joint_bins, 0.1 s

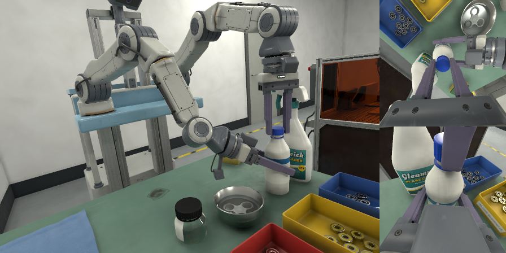R joints -16 66 84 117 43 -149, 855 138 71, 43 76 -48, 87 -50 -1, 59. L joints -6 56 53 0 71 152, 852 124 172, -1 0 -100, -56 -83 0, 30. Torso joints 741. Camera 1153 -321 321, -82 52 -23, 55 83 -11

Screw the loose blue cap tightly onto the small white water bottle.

128 128 128 128 128 128 156 128 127 129 128 127 128 0 128
